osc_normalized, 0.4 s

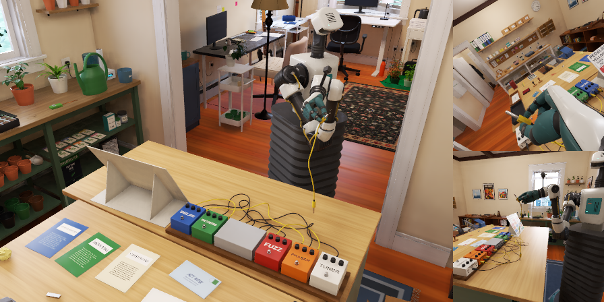R 466 -322 464, 92 -7 -39, -8 -100 0, 2, tips 15 34 124, 16 58 125, 7 44 64, -10 42 57, -21 41 52. Base. Camera 1521 -1204 1051, -80 37 -48, 42 91 0

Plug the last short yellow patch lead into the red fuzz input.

[0.002, 0.001, 0.000, 0.000, 0.000, 0.000, 1.00, 0.000, 0.000, 0.000, 0.000, 0.000, 0.000, 0.000, 0.000, 0.000, 0.000, 0.000, 0.000, 0.000, 0.000, 0.000, 0.420, 0.273, 0.001]
